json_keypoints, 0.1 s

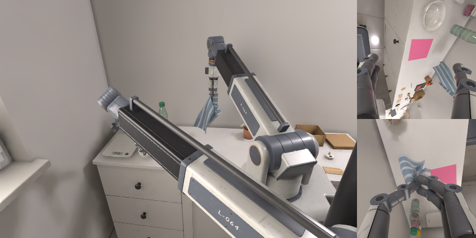R 258 -666 1099, 0 -3 -100, 11 99 -3, 0, tips 0 -7 143, 12 8 145, -12 7 145. L 521 -327 1039, -21 -52 -83, 23 -85 47, 126, tips 0 75 145, 12 -74 147, -12 -74 147. Camera 242 363 1478, 18 -87 -46, -98 -18 -5
{"right": {"points": [257.9, -662.1, 1218.6, 257.0, -675.8, 1099.0, 259.2, -656.0, 1098.4], "thumb": [0.0, -6.9, 142.7], "index": [11.5, 7.7, 144.6], "middle": [-11.5, 6.8, 144.6]}, "left": {"points": [545.7, -264.8, 1138.4, 537.6, -389.0, 1073.2, 504.3, -264.6, 1004.2], "thumb": [0.0, 75.1, 145.5], "index": [11.5, -74.1, 146.5], "middle": [-11.5, -74.1, 146.5]}}

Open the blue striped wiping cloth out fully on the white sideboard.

{"right": {"points": [214.0, -640.7, 1223.9, 215.0, -657.4, 1104.7, 217.7, -637.3, 1103.6], "thumb": [0.0, -4.7, 141.6], "index": [11.5, 6.4, 144.2], "middle": [-11.5, 5.3, 144.0]}, "left": {"points": [545.9, -264.8, 1138.4, 537.8, -389.0, 1073.1, 504.5, -264.6, 1004.1]}}
